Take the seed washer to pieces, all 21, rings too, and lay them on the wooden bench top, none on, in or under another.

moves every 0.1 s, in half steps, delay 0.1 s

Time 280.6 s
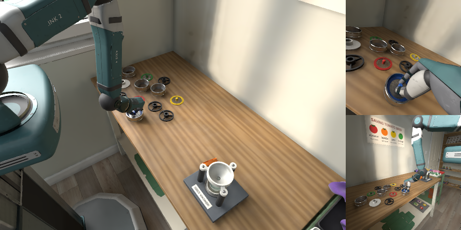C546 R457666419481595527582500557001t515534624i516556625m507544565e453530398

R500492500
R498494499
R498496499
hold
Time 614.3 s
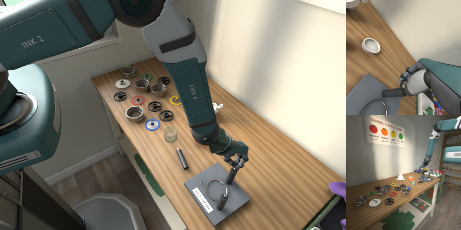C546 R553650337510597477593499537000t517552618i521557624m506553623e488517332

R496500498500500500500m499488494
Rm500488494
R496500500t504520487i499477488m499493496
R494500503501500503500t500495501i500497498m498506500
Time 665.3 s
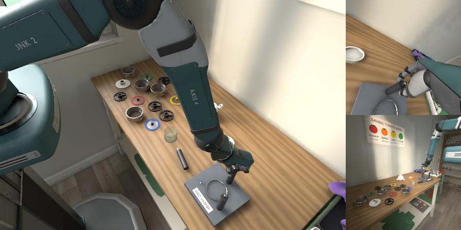C546 R552649333500600500600500501001t503535624i527558626m507545570e488516328

Rt498497500i501504500
Rt505494500i496506500
Rt512492500i489507500
Rt515494500i487506500
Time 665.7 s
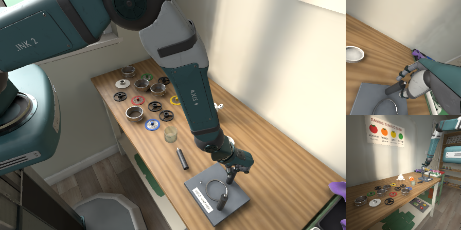C546 R552650333500600500600500501008t503531625i526563626m507545570e488516328

Rt511498499i491501499
Rt505504499i496495499
Rt502510498i500490498
Rt501512498i501488498
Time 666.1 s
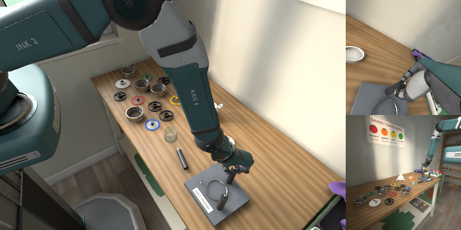C546 R552650333500600500600500501010t516529624i515564625m507545570e488516328

Rt498510498
Ri502490498
Rt497510497i503490497
Rt496511498i504489497
Rt496512498i505489497
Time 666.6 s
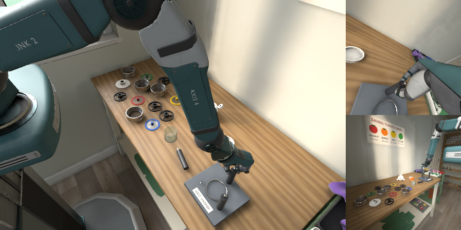C546 R552650333500600500600500502008t514530624i516562626m507545570e488516328

Rt496513498i505488497
Rt497513498
Rt498513498i501488497
Ri500488497
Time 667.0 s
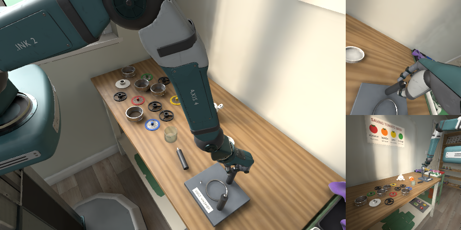C546 R552649333500600500600500501004t507533625i524560626m507545570e488516328

Rt496502500i503499500
Rt495499500i504502500
Rt496497500i503503500
Rt502494500i499505500
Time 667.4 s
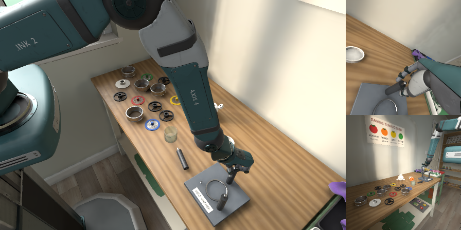C546 R552650333500600500600500501001t501535625i528558626m507545570e488516328

Rt509492500i491507500
Rt514493500i486507500
Rt513497499i489503500
Rt508502499i494498499
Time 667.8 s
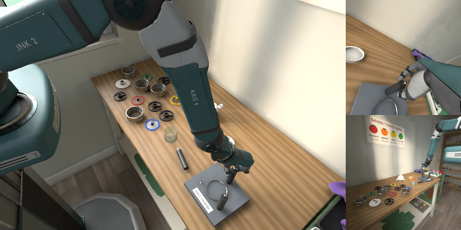C546 R552650333500600500600500501012t509528625i521566626m507545570e488516328

Rt503508498i499492498
Rt501511498i501488498
Rt498510498i501489498
Ri502490498
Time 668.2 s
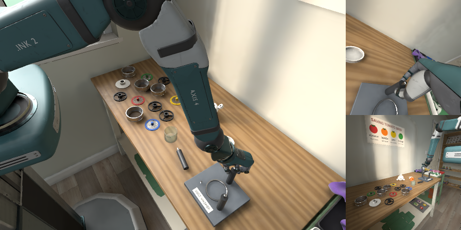C546 R552650333500600500600500502008t516530624i515563626m507545570e488517328

Rt497510498
Rt497510498i504490497
Rt496511498i505489497
Rt496512498i505488497
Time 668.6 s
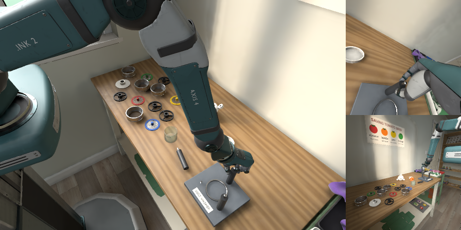C546 R552649333500600500600500501008t513530624i518562626m507545570e488516328

Rt496513498i503488497
Rt498513498i502488497
Rt500513498i501488497
Rt497502500i503498500
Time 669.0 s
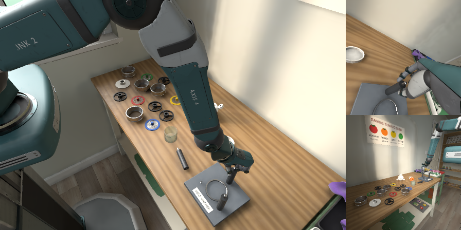C546 R552649333500600500600500501002t505534624i525558626m507545570e488516328

Rt496499500i504501500
Rt495498500i503502500
Rt499496500i500504500
Rt506493500i494507500
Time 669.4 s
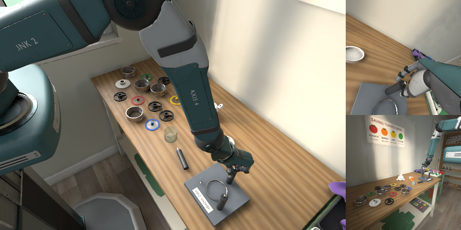C546 R552650333500600500600500501003t500534624i530559626m507545570e488516328

Rt513493500i488507500
Rt514494500i487505500
Rt510499499i492500499
Rt505506499i497494499
